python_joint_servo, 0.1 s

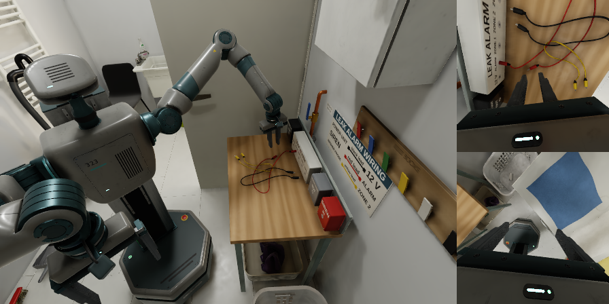R joints 115 30 -89 108 -65 95 -100, 512 -101 349, 0 0 -100, 0 -100 0, 128. L joints 23 121 -61 115 96 -50 -16, 269 702 114, 0 14 -99, -34 -93 -13, 32. Torso joints 622. Base. Camera 816 -8 848, -60 44 -66, 65 76 -8
right.servo_j([2.011, 0.524, -1.561, 1.891, -1.136, 1.665, -1.751])
right.gripper.move(0.128)
left.servo_j([0.407, 2.110, -1.061, 2.015, 1.673, -0.867, -0.278])
left.gripper.move(0.032)
torso.move(0.622)
base.move(0.000, 0.000, 0.000)

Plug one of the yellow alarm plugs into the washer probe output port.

left.servo_j([0.416, 2.125, -1.076, 2.058, 1.663, -0.875, -0.457])
